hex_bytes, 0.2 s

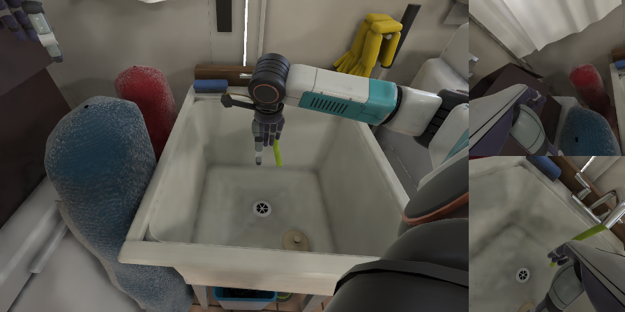R 70 417 434, 0 94 -34, 18 33 93, 93, tips 15 -10 122, 21 103 119, 4 105 123, -13 105 119, -28 101 98. L -288 119 366, 0 100 0, 65 0 -76, 93, tips 15 10 122, 21 -103 119, 4 -105 123, -13 -106 119, -28 -102 98. Camera 715, 0 71 70, 100 0 0

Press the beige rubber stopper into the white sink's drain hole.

7DA80E9797BD807982000800800800800800800800800800800800800800800800800800800800800800000800800800800800800800800800800800800800800800
